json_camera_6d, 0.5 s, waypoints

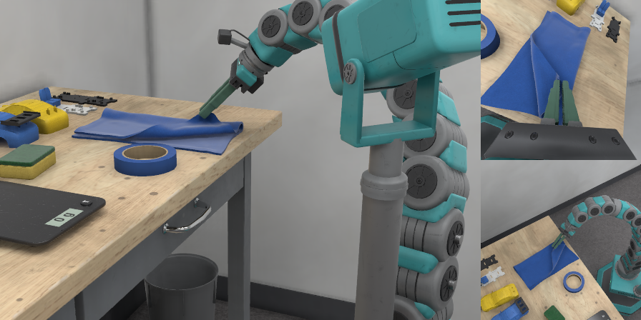R -71 -103 1417, -66 61 43, 4 -55 83, 5. Camera 1325, 0 -94 -33
{"arm": {"position": [-0.071, -0.103, 1.417], "rotation": [-0.747, -0.572, -0.338, 0.042, -0.549, 0.835], "gripper": 0.005}}

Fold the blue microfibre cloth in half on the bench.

{"arm": {"position": [-0.072, -0.104, 1.413], "rotation": [-0.748, -0.560, -0.357, 0.043, -0.577, 0.816], "gripper": 0.007}}
